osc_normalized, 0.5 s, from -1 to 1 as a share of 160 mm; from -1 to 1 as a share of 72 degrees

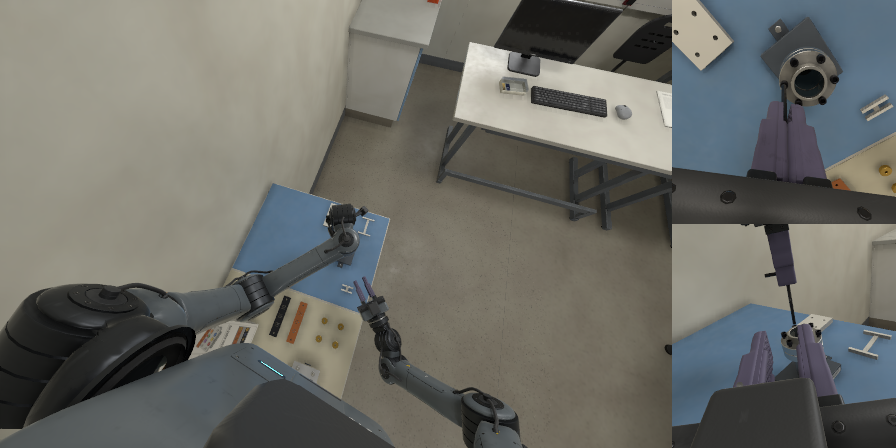R 309 -20 181, 61 79 0, 79 -61 0, 24. L 426 119 192, 1 -1 -100, -62 -78 0, 4. Base. Camera 207 25 1012, 29 16 -94, 47 -88 0

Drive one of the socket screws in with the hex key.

[0.000, 0.000, 0.000, 0.000, 0.000, 0.000, 0.49, -0.005, -0.001, -0.046, 0.003, 0.001, 0.170, 1.00, 0.000, 0.000, 0.000]
